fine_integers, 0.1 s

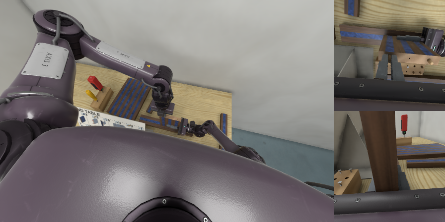R 357 66 76, 1 100 0, 100 -1 0, 22. L 356 100 206, 0 0 -100, 0 -100 0, 6. Base. Camera 113 16 791, 42 11 -90, 25 -97 0
35735,6572,7586,-12132,-12048,-12131,2185,35586,9995,20622,-31393,-53,-77,601,0,0,0

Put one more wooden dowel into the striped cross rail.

35749,6598,7590,-12126,-12060,-12128,0,35609,9980,20297,-31397,-55,-48,2101,-7,-5,-5
